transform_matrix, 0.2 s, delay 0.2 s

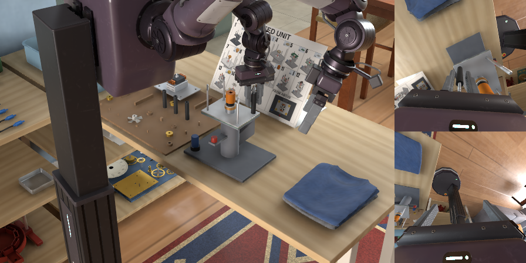R 271 -439 1209, -36 17 -92, -73 -67 16, 110. L 465 -6 975, 0 0 -100, -97 25 0, 25. Base. Camera -538 -1252 1914, 45 70 -55, 84 -55 -1
right matrix: 0.583 -0.727 -0.364 0.271 -0.724 -0.668 0.174 -0.439 -0.369 0.162 -0.915 1.209; gripper: 0.110
left matrix: -0.252 -0.968 0.001 0.465 -0.968 0.252 0.005 -0.006 -0.005 0.000 -1.000 0.975; gripper: 0.025
base: 0.000 0.000 0.000

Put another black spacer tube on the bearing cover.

right matrix: 0.583 -0.727 -0.364 0.271 -0.724 -0.668 0.173 -0.439 -0.369 0.163 -0.915 1.208
left matrix: -0.253 -0.967 0.002 0.465 -0.967 0.253 0.003 -0.007 -0.004 -0.001 -1.000 0.983
